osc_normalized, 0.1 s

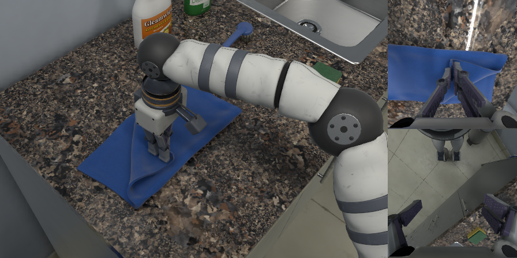R 278 39 1087, 0 0 -100, 0 100 0, 120. L 386 549 947, 0 0 -100, -79 62 0, 4. Camera -62 544 1578, 61 -7 -79, -5 -100 5

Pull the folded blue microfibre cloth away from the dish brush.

[0.000, 0.000, 0.000, 0.000, 0.000, 0.000, -1.00, -0.003, 0.011, 0.040, 0.000, 0.000, 0.000, 0.76]
